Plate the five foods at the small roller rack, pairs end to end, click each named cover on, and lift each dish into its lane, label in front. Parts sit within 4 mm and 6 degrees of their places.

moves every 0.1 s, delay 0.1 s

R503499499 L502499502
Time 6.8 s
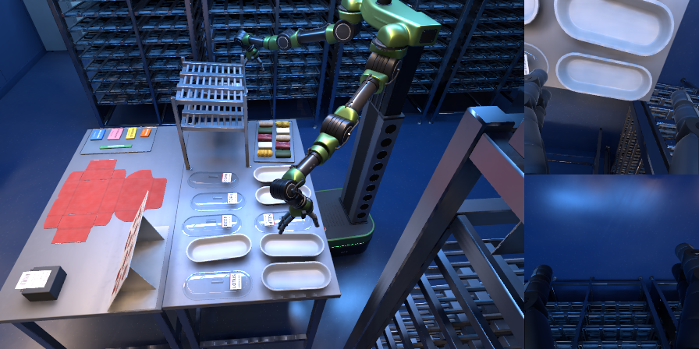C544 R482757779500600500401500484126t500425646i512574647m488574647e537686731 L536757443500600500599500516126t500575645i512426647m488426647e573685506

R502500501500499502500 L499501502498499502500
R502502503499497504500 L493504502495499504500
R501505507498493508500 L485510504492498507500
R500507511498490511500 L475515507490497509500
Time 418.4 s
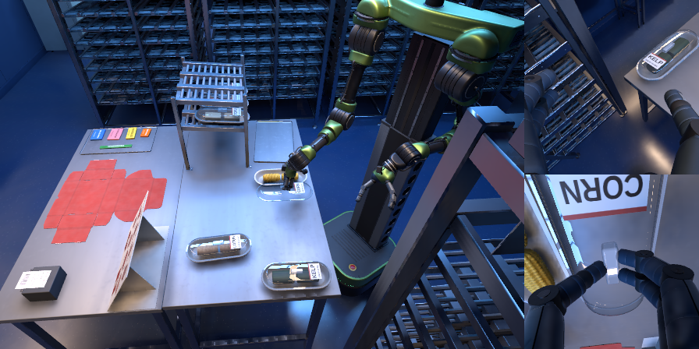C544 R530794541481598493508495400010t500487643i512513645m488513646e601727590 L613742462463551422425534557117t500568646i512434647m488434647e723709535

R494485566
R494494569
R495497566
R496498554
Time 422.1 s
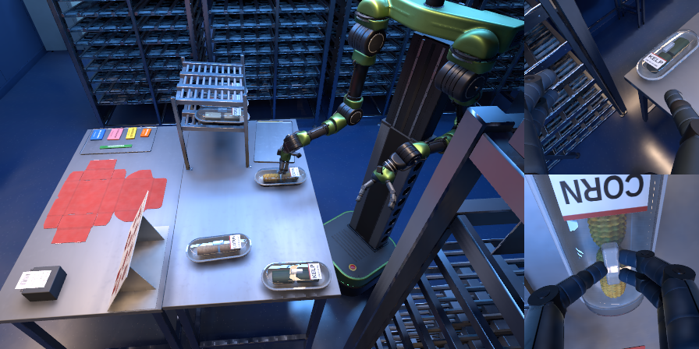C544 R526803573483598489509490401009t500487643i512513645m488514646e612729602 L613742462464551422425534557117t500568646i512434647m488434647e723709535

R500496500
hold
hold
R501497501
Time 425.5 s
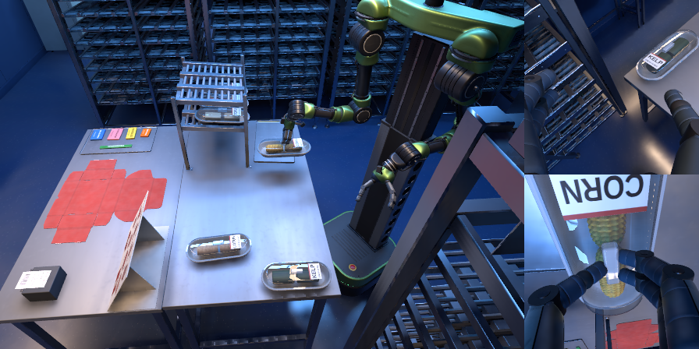C544 R531767603482598488510490401010t500487643i512514646m488514646e627727604 L613742463463550422425534557117t500568646i512434647m488434647e723709535

R510469564501500501500
R510467565
R509465566
R509464565
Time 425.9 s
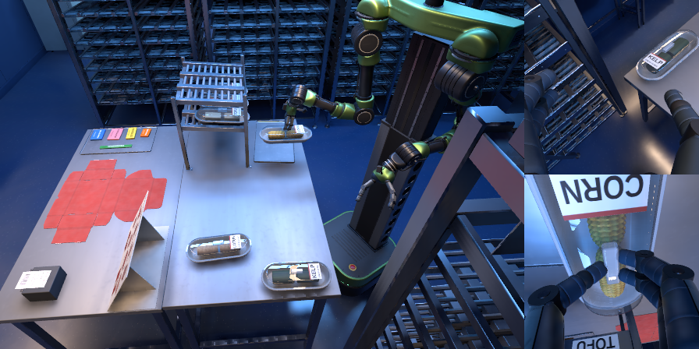C544 R534758621482598488510490401010t500487643i512514646m488514646e627727599 L613742463463550422425534557117t500568646i512434647m488434647e723709535

R508463565
R507463564t500527485i500476488m500477490
R506461564
R505460563501500501500
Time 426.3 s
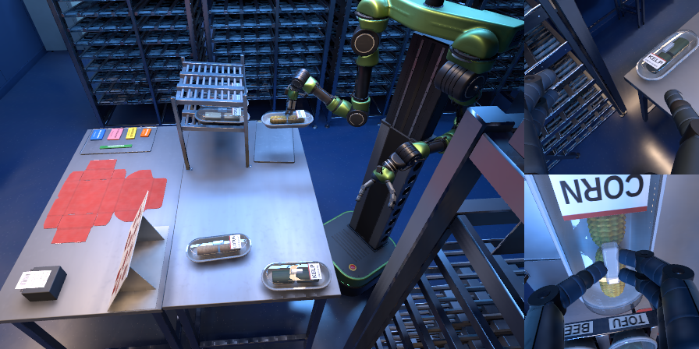C544 R536747642481598488510490401010t500487643i512514646m488514646e617728599 L613742463463550422425534557117t500568646i512434647m488434647e723709535

R504459563
R503458562
R502457561
R501455560
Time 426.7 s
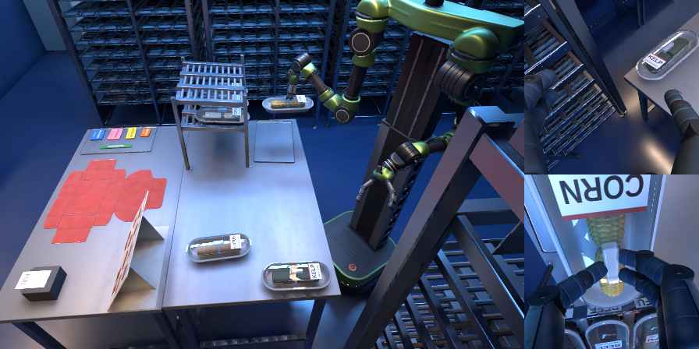C544 R537734663480597488510490401009t500487643i512514646m488514646e603728609 L613742463463550422425534557117t500568646i512434647m488434647e723709535

R500454559
R498452557
R496451556501501501500
R493449554
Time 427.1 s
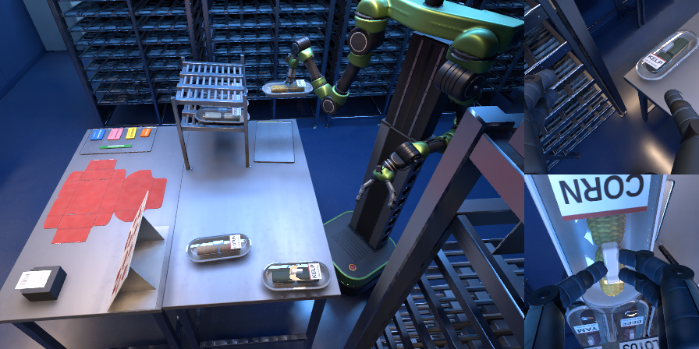C544 R536718684480597489510490401009t500487643i512514646m488514646e590722627 L612742463463550422425534557117t500568646i512434647m488434647e723709535

R490448552
R486447550
R482446547
R477446543
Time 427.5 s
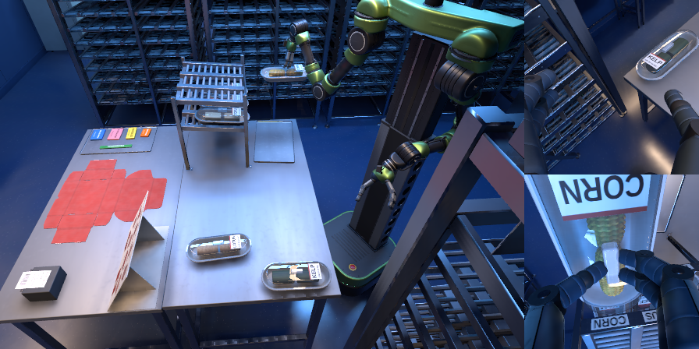C544 R533704700480597489509491401009t500487643i512514646m488514646e579711645 L612742463463550422425534557117t500568646i512434647m488434647e723709535

R471445539501500501500
R464446533
R457448526500500501500
R450453517500500501500
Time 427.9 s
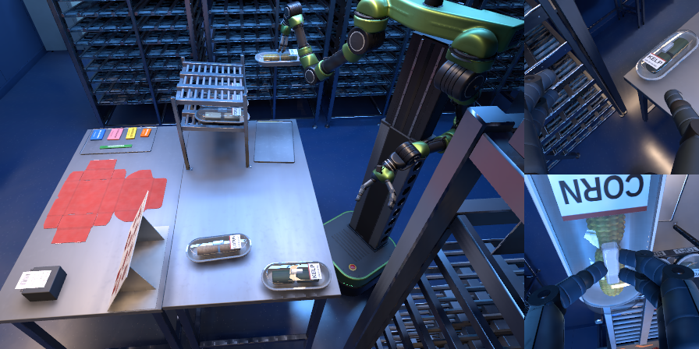C544 R523688713479597489509491401009t500487643i512514646m488514646e568696658 L612742463463550422425534557117t500568646i512434647m488434647e723709535

R443459509
R438466499500500502500
R434473491
R433481484
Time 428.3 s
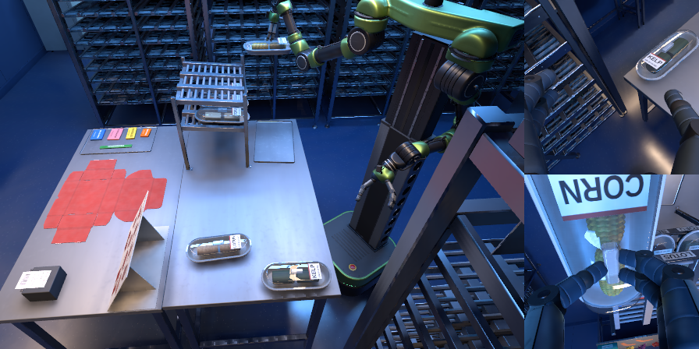C544 R501674716479597488510490401009t500487643i512514646m488514646e556681661 L612742463463550422425534557117t500568646i512434647m488434647e723709535

R432488479
R433495474
R434501471500500501500
R437506469
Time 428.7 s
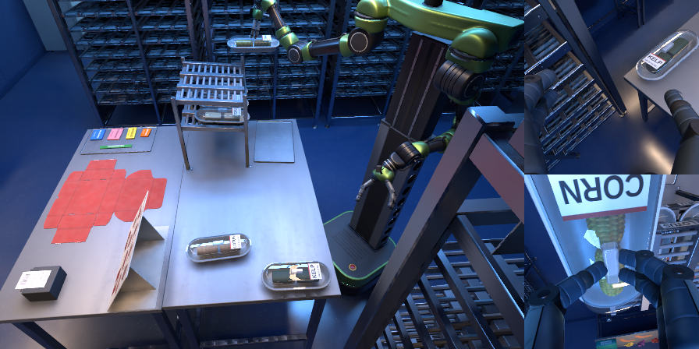C544 R481672710479597488510490401009t500487643i512514646m488514646e545671656 L612742463463550422425534557117t500568646i512434647m488434647e723709535

R440508468
R447509470
R454510473
R463508477
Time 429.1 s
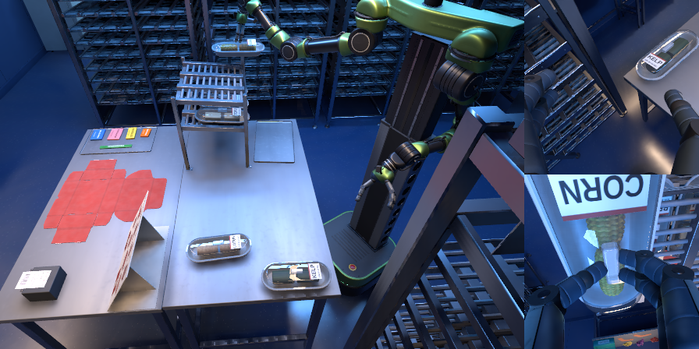C544 R462675700478597487510489401009t500487643i512514646m488514646e537664649 L612742463464550422425534557117t500568646i512434647m488434647e723709535

R471507482
R481504487
R488502491500500501500
hold
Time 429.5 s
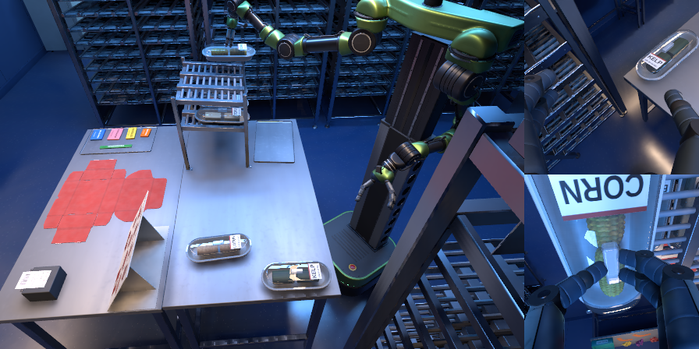C544 R451679695478597488510490401009t500487643i512514646m488514646e533661646 L612742463464551422425534557117t500568646i512434647m488434647e723709535

hold
hold
hold
hold
hold
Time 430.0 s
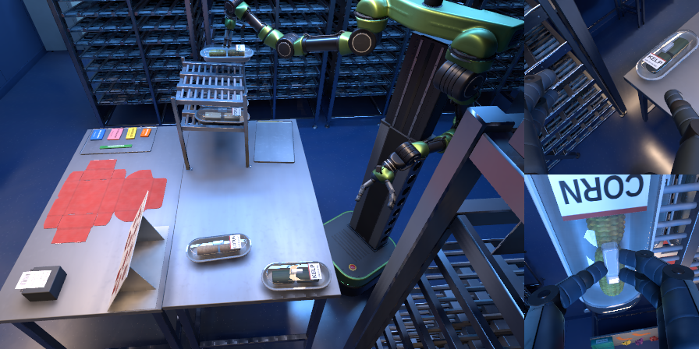C544 R450679694478597488510489401009t500487643i512514646m488514646e533660646 L612742463464550422425534557117t500568646i512434647m488434647e723709535

R503497499
R504496498
hold
hold
hold
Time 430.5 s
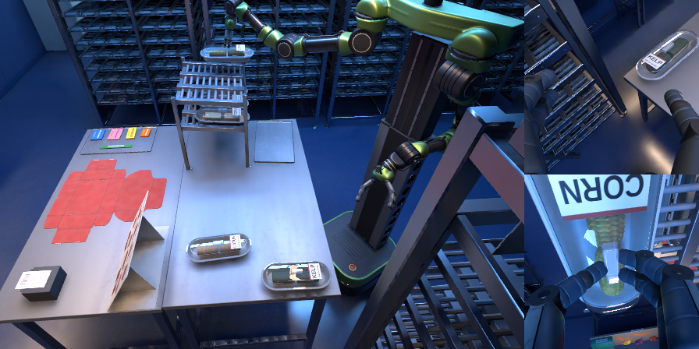C544 R451679694478597488510490401009t500487643i512514646m488514646e533661645 L612742463464550422425534557117t500568646i512434647m488434647e723709535

R499501499499500501500
R494505499
R488511498498500502500
R482515497498500503500
R480520497497500503500
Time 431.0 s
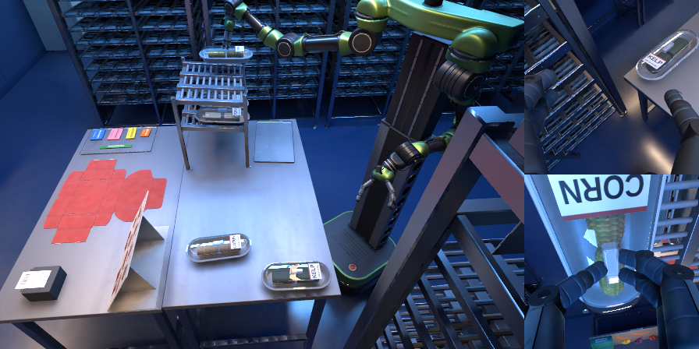C544 R447682694476596486510488401009t500487643i512514646m488514646e532659645 L612742463464550422425534557117t500568646i512434647m488434647e723709535

R480523497497500503500
R486523498498501503500
R493522498
R500516499
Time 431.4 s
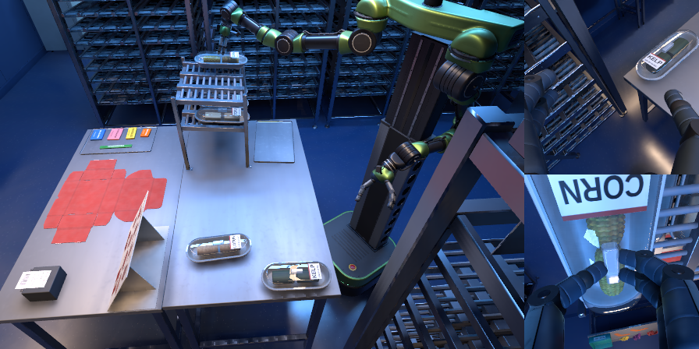C544 R441690693474595483510485402009t500487643i512514646m488514646e531656645 L612742463464550422425534557117t500568646i512434647m488434647e723709535

R504512499500500501500
hold
hold
hold
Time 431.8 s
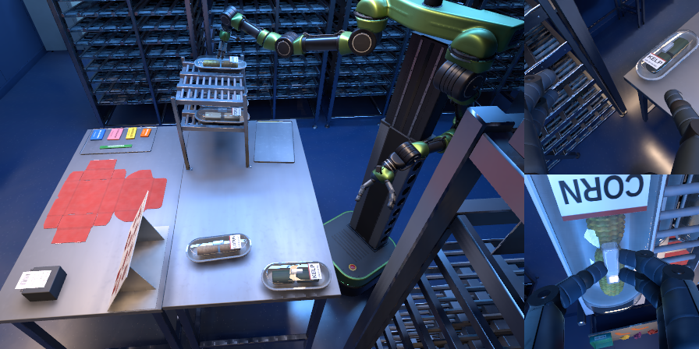C544 R441695693473595483510485402009t500487643i512514646m488514646e532659645 L612742463464550422425534557117t500568646i512434647m488434647e723709535

Ri500475487m500476488
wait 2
R503498500
R504499500500500501500
R504500500
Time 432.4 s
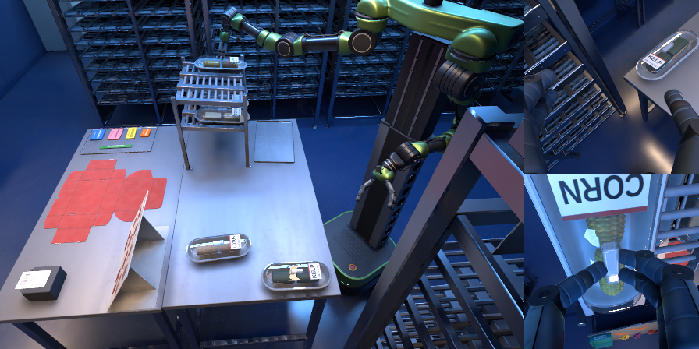C544 R441695693473595483510485402009t500487643i512513645m488514646e532660645 L612742463464550422425534557117t500568646i512434647m488434647e723709535

R504500500
hold
hold
hold
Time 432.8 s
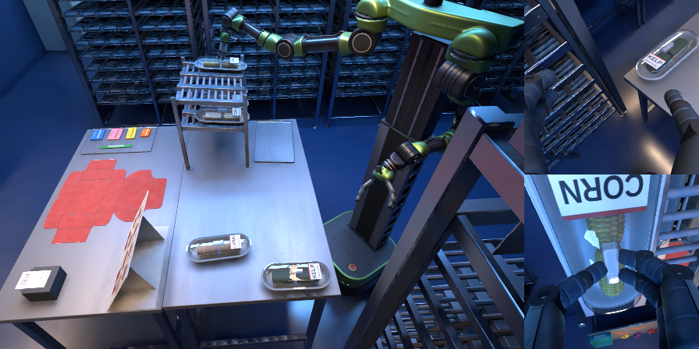C544 R441696693472595483510486402009t500487643i512514646m488514646e533661645 L612742463464550422425534557117t500568646i512434647m488434647e723709535

R502498499t500520490i500481491m500482492
Rt500507498i500493498m500494498
R502496499t500499500i500501500m500501500
R503495499t500499500i500501500m500501500
R503494499
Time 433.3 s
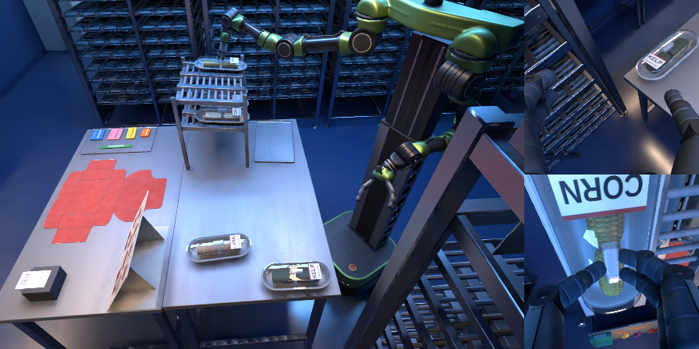C544 R441695693472595483510486402014t500485644i512516646m488516647e532661645 L612742463464550422425534557117t500568646i512434647m488434647e723709535

R502492500
R502492500
R502492500t500498499i500502499m500503499
R503493499m500503500
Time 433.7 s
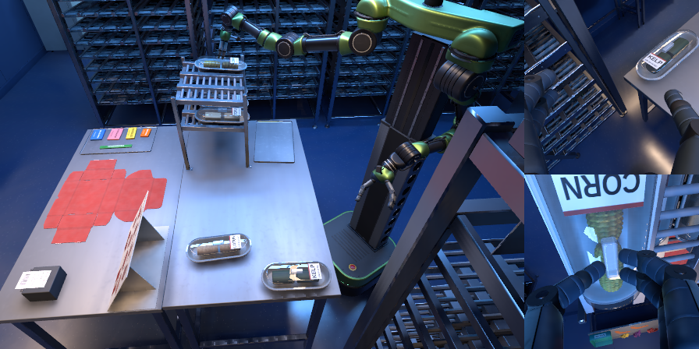C544 R441693693472595483510485402015t500484643i512516646m488516646e532659645 L612742463464550422425534557117t500568646i512434647m488434647e723709535

R502494499t500496501i500504500m500505500
Rt500496502i500504501
R502497500t500496502
hold
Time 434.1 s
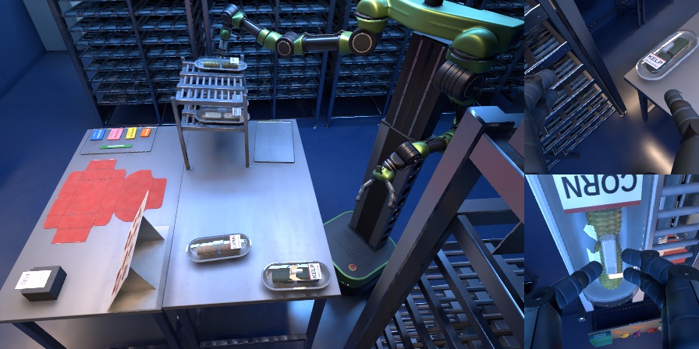C544 R441692693472595483510485402023t500480645i512520646m488520646e532659645 L612742463464550422425534557117t500568646i512434647m488434647e723709535

Rt500498501m500501500
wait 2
R502493499t500499500
R502486499
R502476499
